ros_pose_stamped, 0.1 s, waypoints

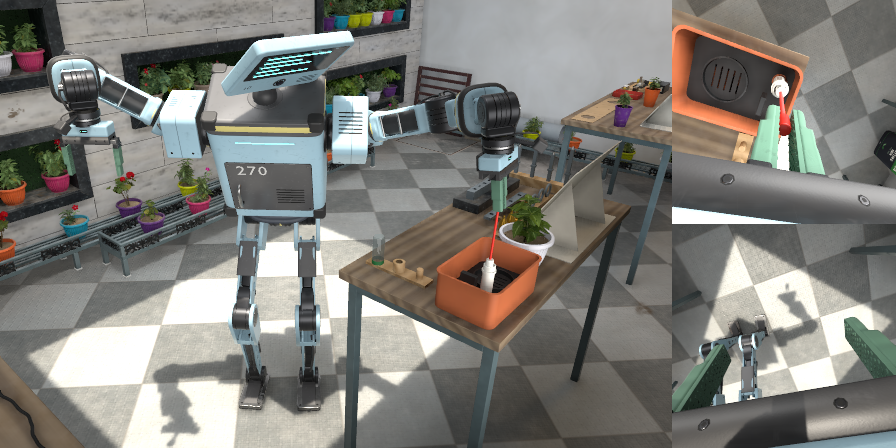R 418 -387 306, 0 0 -100, 0 -100 0, 110. L 581 574 308, 9 14 -99, 83 -56 0, 11. Base. Camera 1705 228 807, -90 -1 -44, -2 100 1
right_pose: {position: {x: 0.4176, y: -0.3874, z: 0.3062}, orientation: {x: -1.000, y: 0.000, z: 0.000, w: 0.000}}
right_gripper: {position: 0.1100}
left_pose: {position: {x: 0.5809, y: 0.5739, z: 0.3081}, orientation: {x: -0.881, y: -0.465, z: -0.073, w: 0.039}}
left_gripper: {position: 0.0106}
base: {forward: 0.0000, left: 0.0000, turn_left: 0.000}

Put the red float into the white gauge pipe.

right_pose: {position: {x: 0.4176, y: -0.3873, z: 0.3062}, orientation: {x: -1.000, y: 0.000, z: 0.000, w: 0.000}}
left_pose: {position: {x: 0.5807, y: 0.5753, z: 0.2286}, orientation: {x: -0.884, y: -0.462, z: -0.069, w: 0.036}}
left_gripper: {position: 0.0000}
base: {forward: 0.0001, left: 0.0000, turn_left: 0.000}
